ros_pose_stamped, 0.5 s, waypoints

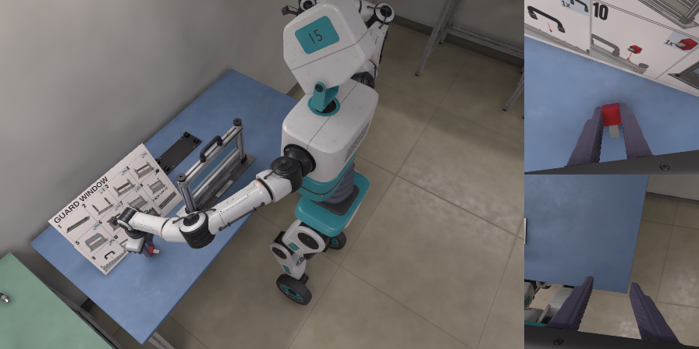R 361 -360 1103, 0 0 -100, 0 -100 0, 58. L 432 590 780, 0 0 -100, 44 -90 0, 25. Base. Camera -267 805 2116, 34 -46 -82, -82 -58 -1
right_pose: {position: {x: 0.3608, y: -0.3601, z: 1.1034}, orientation: {x: 1.000, y: -0.002, z: 0.001, w: 0.001}}
right_gripper: {position: 0.0577}
left_pose: {position: {x: 0.4318, y: 0.5902, z: 0.7801}, orientation: {x: -0.974, y: -0.225, z: -0.003, w: 0.001}}
left_gripper: {position: 0.0252}
base: {forward: 0.0000, left: 0.0000, turn_left: 0.000}

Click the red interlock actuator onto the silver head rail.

right_pose: {position: {x: 0.3608, y: -0.3602, z: 1.1034}, orientation: {x: 1.000, y: -0.002, z: 0.001, w: 0.001}}
left_pose: {position: {x: 0.4319, y: 0.5895, z: 0.8957}, orientation: {x: -0.974, y: -0.225, z: -0.002, w: 0.000}}
left_gripper: {position: 0.0005}
